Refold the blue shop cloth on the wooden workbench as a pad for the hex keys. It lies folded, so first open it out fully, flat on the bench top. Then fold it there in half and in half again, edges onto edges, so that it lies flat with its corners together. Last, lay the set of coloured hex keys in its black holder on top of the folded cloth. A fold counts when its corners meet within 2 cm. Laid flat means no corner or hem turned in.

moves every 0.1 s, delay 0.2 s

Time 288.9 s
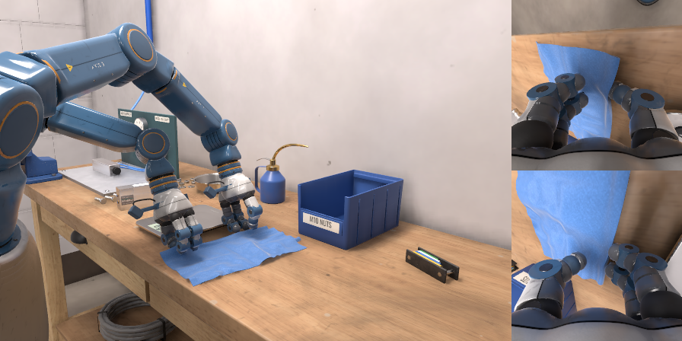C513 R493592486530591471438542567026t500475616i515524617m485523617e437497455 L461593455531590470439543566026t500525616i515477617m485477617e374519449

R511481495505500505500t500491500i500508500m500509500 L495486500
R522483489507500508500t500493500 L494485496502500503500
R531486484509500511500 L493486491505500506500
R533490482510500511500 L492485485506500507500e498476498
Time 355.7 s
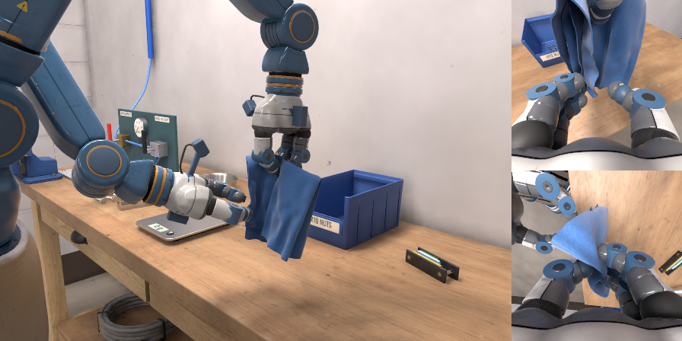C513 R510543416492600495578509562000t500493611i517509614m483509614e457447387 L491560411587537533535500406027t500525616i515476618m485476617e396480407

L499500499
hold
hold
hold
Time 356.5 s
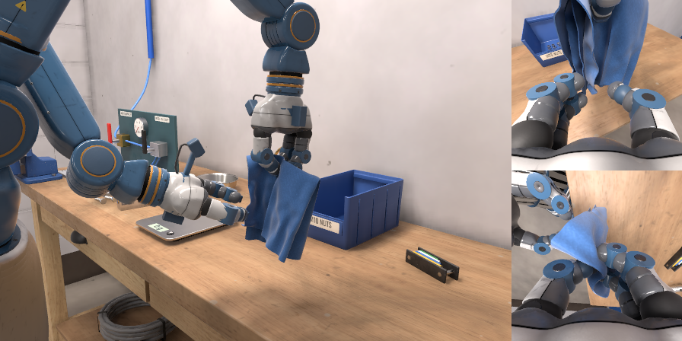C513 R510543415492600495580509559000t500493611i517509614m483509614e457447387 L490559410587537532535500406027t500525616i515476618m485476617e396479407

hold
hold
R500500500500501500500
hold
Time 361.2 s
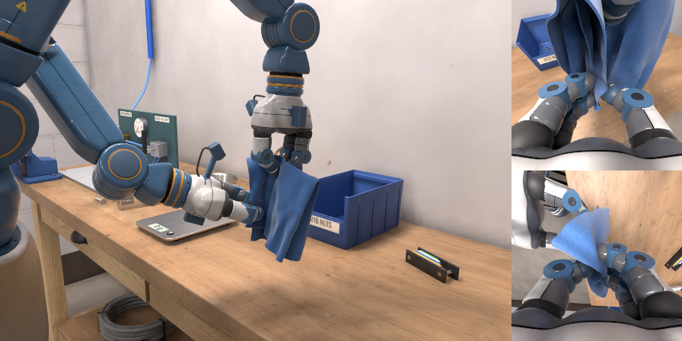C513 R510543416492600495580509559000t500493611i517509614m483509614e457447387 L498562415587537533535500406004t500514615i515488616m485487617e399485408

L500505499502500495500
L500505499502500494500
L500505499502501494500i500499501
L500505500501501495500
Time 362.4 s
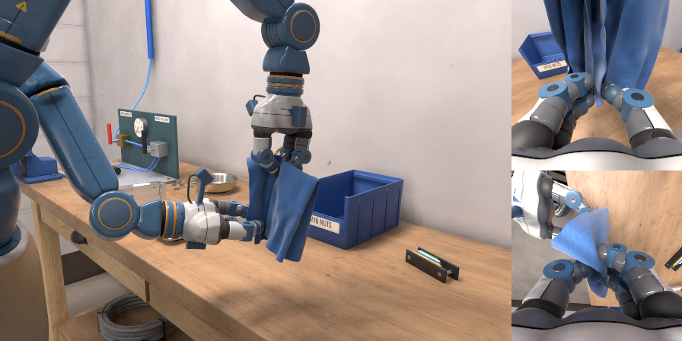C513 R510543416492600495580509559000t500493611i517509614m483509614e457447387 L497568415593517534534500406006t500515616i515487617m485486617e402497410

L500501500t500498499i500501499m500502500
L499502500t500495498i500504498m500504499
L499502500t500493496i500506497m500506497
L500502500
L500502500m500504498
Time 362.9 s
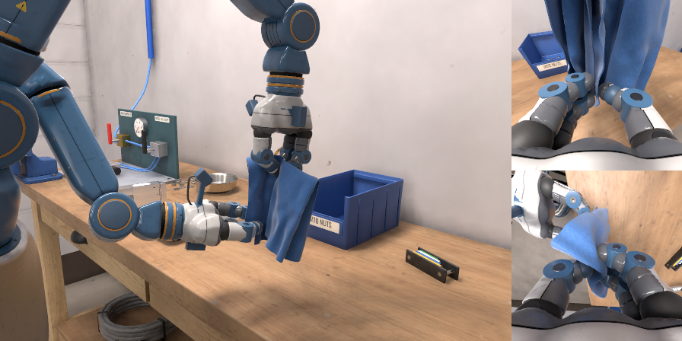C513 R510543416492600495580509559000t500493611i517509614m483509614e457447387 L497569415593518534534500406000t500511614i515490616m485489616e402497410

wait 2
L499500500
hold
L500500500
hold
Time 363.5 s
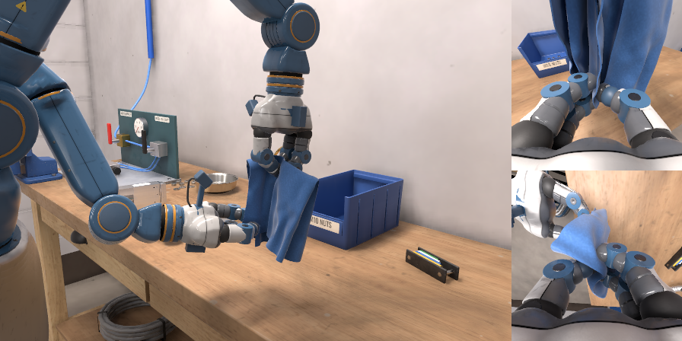C513 R510543416492600495580509559000t500493611i517509614m483509614e457447387 L497569415593517534534500406000t500509613i515492615m485492615e402498410

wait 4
R499501500500495500500 L497501497497501500500
R499504500500490499500 L494502495492501500500
R499506501500487499500 L492502493489502499500
R498507502500485500500 L491502491487503499500
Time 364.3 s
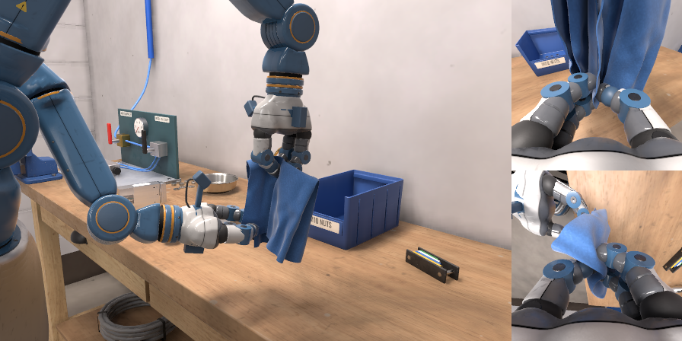C513 R510544415493600494576509565000t500493611i517509614m483509614e457447387 L496570414593519532533494406000t500509612i515492615m485492615e402497412

R498509501500484500500 L492505490486502500500
R498510501500483500500 L494507490485502501500
R498511501500483500500 L496507490485502501500
R497512500499484500500 L497507490485501501500
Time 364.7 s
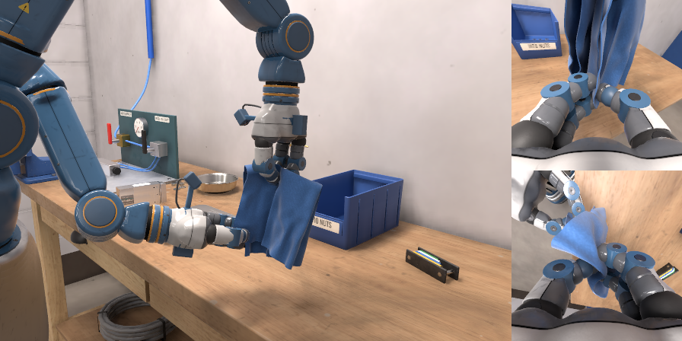C513 R509548416495600493558509581000t500493611i517509614m483509614e458448389 L492572410594525524530474408000t500509612i515492615m485492614e399497418

R497512500499484500500 L497508490485501502500
R497512501499483500500 L498509489486501502500e497505507
R497514501499483500500 L501510489486500502500e499506504
R498515501499484500500 L503511489486500503500
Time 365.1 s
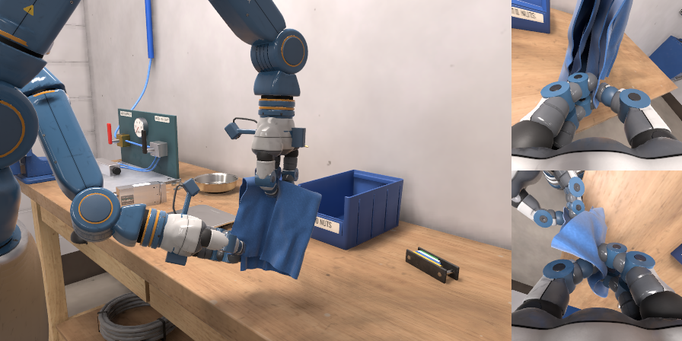C513 R508554417497599490535510593000t500493611i517509614m483509614e460449391 L491576405593532516530455416000t500509612i515492615m485492614e397499422

R498515501499484500500 L503511491486499504500
R497515501499485500500 L503511491487499504500
R498512501500488500500 L503509493491500503500
R499508500500492500500 L501506495494500502500
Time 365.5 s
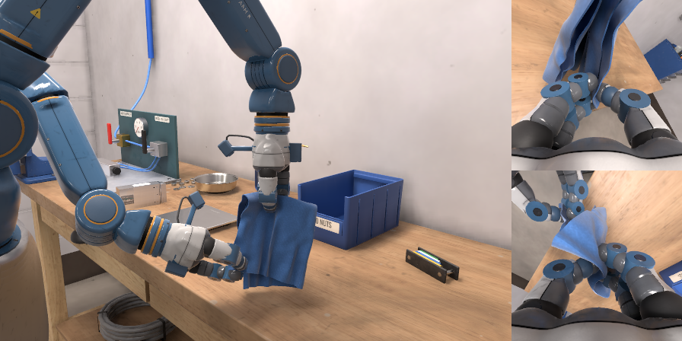C513 R506561417499599488511512599000t500493611i517509614m483509614e462451393 L493581401591540509534440428000t500509612i516492615m485492614e397504424

R499504500500496500500 L500502497496500501500
L500500499
R500499500
L500500500
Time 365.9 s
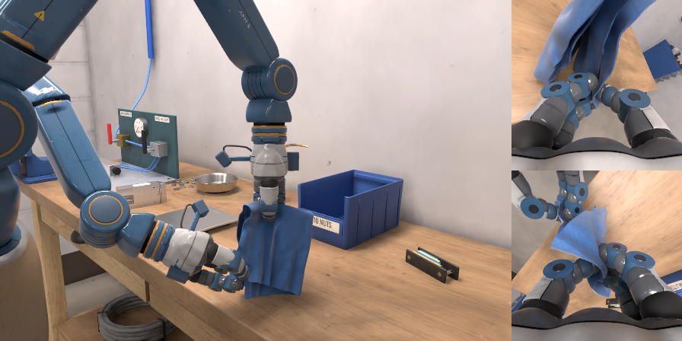C513 R506563417500599488503512599000t500493611i517509614m483509614e463452394 L493582399590542507535436432000t500509612i516492615m485492614e396505425

hold
hold
hold
L500500500
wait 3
L496498501
L492497503
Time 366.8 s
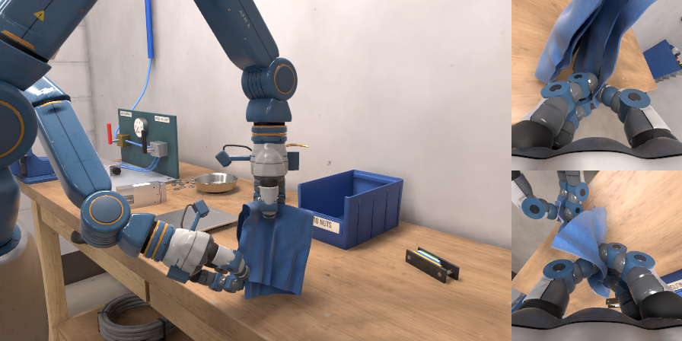C513 R506563417500599488503512599000t500493611i517509614m483509614e463452394 L493582400590542507535436432000t500509612i516492615m485492614e396505425

L492496503
L493497503
hold
hold
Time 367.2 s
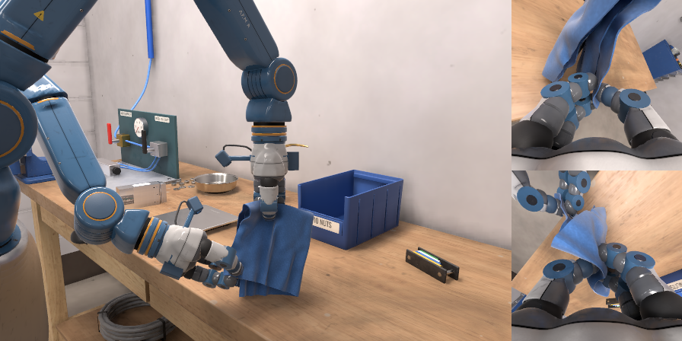C513 R506563417500599488503512599000t500493611i517509614m483509614e463452394 L490581401590542507535436432000t500509612i516492615m485492614e394504427

hold
hold
hold
hold
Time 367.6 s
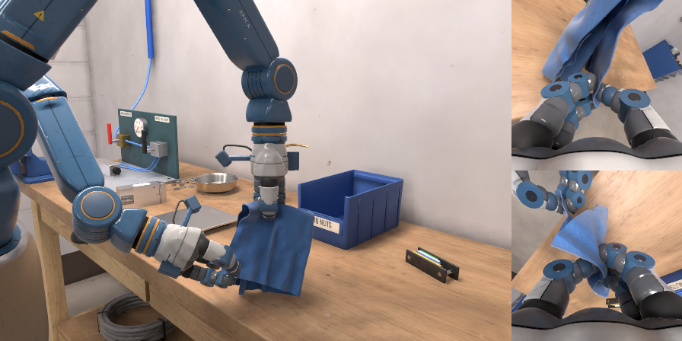C513 R506563417500599488503512599000t500493611i517509614m483509614e463452394 L490581401590542507535436432000t500509612i516492615m485492614e394504427

hold
hold
L499499500
hold
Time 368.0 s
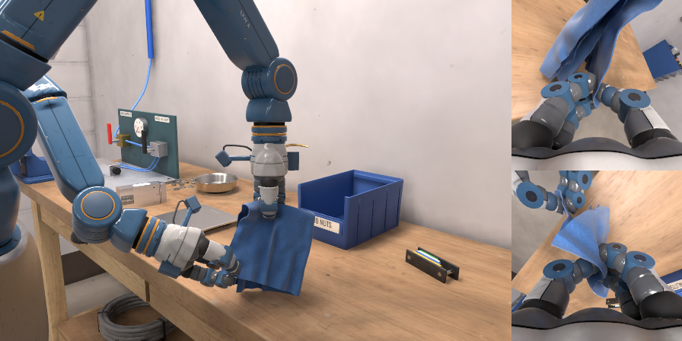C513 R506563417500599488503512599000t500493611i517509614m483509614e463452394 L490581401590542507535436432000t500509612i516492615m485492614e394504427

hold
hold
hold
hold
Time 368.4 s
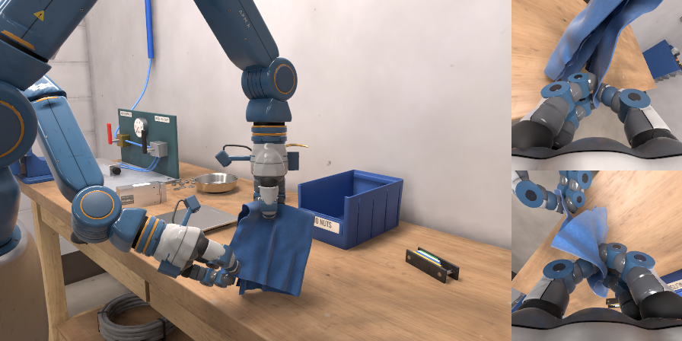C513 R506563417500599488503512599000t500493611i517509614m483509614e463452394 L489581401590542507535436432000t500509612i516492615m485492614e394503427

hold
hold
hold
hold
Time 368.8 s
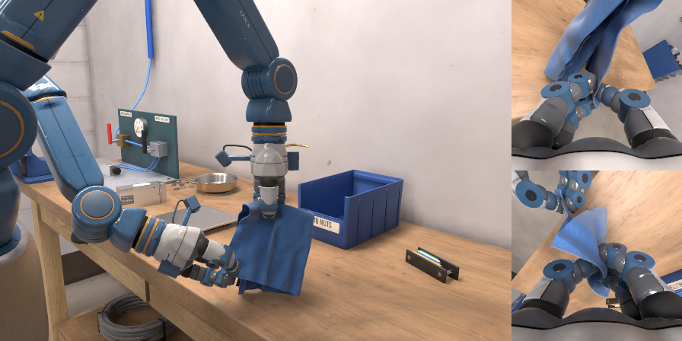C513 R506563417500599488503512599000t500493611i517509614m483509614e463452394 L489581401590542507535436432000t500509612i516492615m485492614e394503427

hold
hold
hold
hold
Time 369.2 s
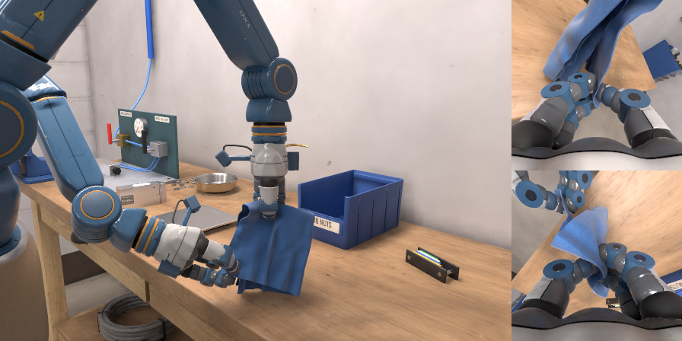C513 R506563417500599488503512599000t500493611i517509614m483509614e463452394 L489581401590542507535436432000t500509612i516492615m485492614e394503427

hold
R500504505499500500500 L501502504496498500500
R500509511498500501500 L502504508492496501500
R500510515497500501500 L502505511492496501500
R500509516 L502505512492496501500
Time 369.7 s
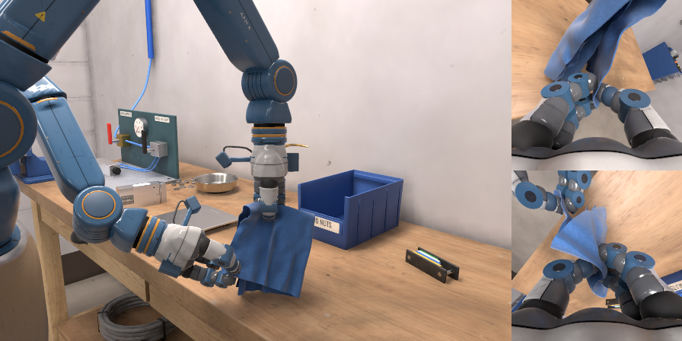C513 R506565420499599487503513599000t500493611i517509614m483509614e464454397 L490582403590543507538432437000t500509612i516492615m485492614e394505429

R500508515498500500500 L501503512493496501500
R500507516498500500500 L501503513493496501500
R500507518498500500500 L501503513493496501500
R500506518498500500500 L501502514494495502500
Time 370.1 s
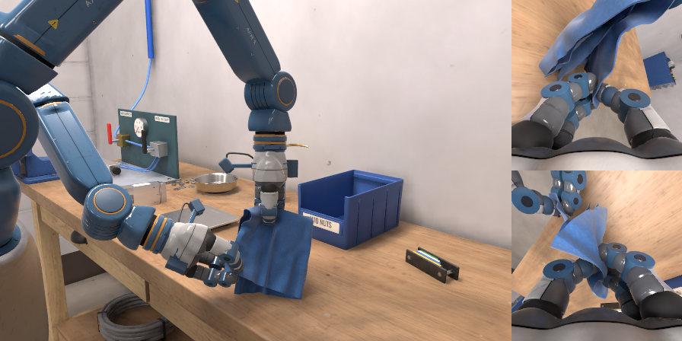C513 R506569427499599483503517599000t500493611i517509614m483509614e466458403 L491584408589546507542426447000t500509612i516492615m485492614e391508432

R500506518498500500500 L501502514494496502500
R500506517497500500500 L501502514494496501500
R500506517497500500500 L500502514494495501500
R500507517497500500500 L501501514494495501500
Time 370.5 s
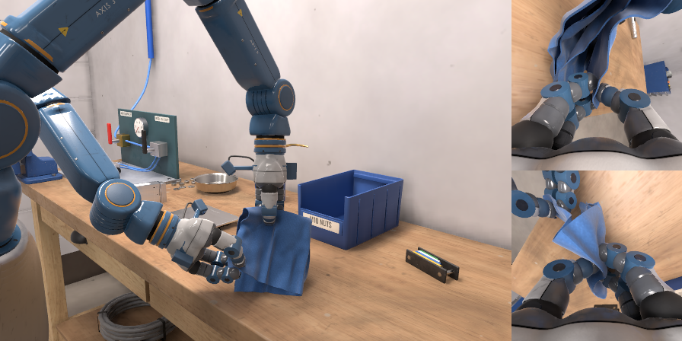C513 R507572435499598479503521598000t500493611i517509614m483509614e468463410 L491585415587549509547423458000t500509612i516492615m485492614e389510435

R501507517497500500500 L501501513493495501500
R501507516497500500500 L501501513492495501500
R500507515497500500500 L501501512493495501500
R500506513498500499500 L500501509494496501500
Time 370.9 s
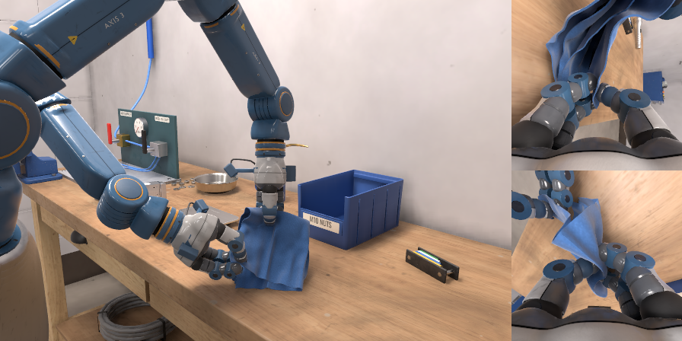C513 R507575443499597475503526597000t500493611i517509614m483509614e469468417 L492586421585551510552420471000t500509612i516492615m485492614e388511437

R500503507 L500501505497498501500
R500501501500499500500
hold
R500500499500500500500
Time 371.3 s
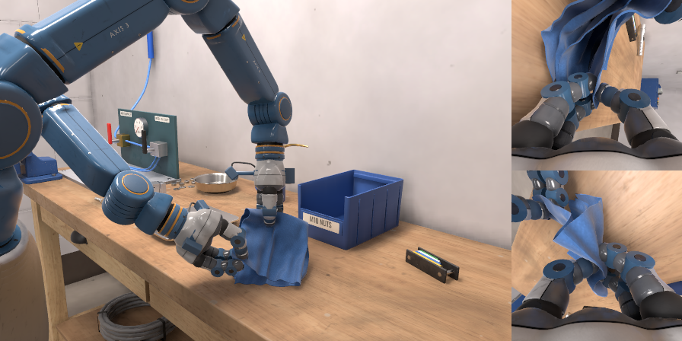C513 R507577446499596473503528596000t500493611i517509614m483509614e469471420 L492586424584553510554419477000t500509612i516492615m485492614e387511437

hold
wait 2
R500500501 L500500500499499500500
R500504506498500500500 L500501504497497500500
R500508512496500500500 L500502509494496501500e500499500
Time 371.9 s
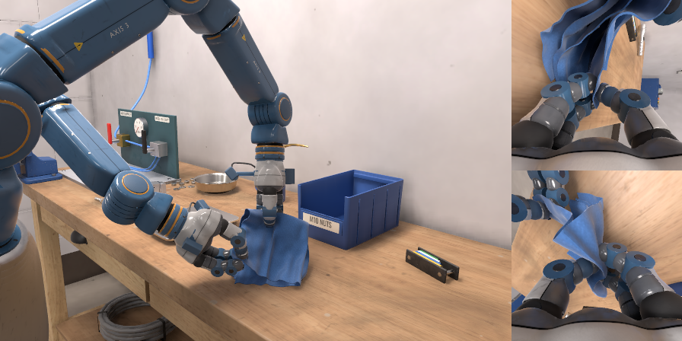C513 R507577446499596472503528596000t500493611i517509614m483509614e469472421 L492586424584553511554419477000t500509612i516492615m485492614e387511437

R500511515496500500500 L500503512492495501500
R500512515496500500500 L500502512492494501500
R500512515496500500500 L500502512492493501500
R500513515497500500500 L500502512492494501500
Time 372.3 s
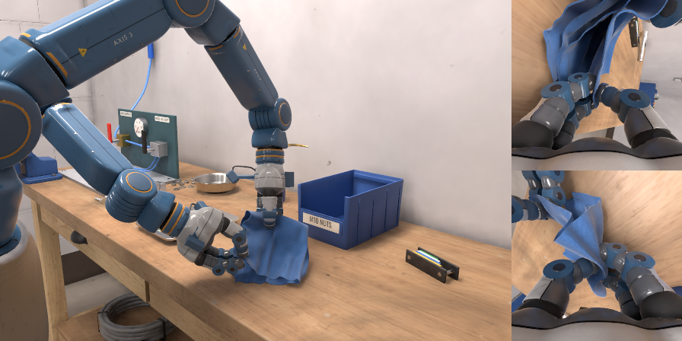C513 R507581452499595467503533594000t500493611i517509614m483509614e469479427 L492587428583555511556418489000t500509612i516492615m485492614e387511438

R500514514497500500500 L500503513492495500500
R500514513497500500500 L500503513493495500500
R500514513497500500500 L500503513495496500500
R501514512497500500500 L500503512
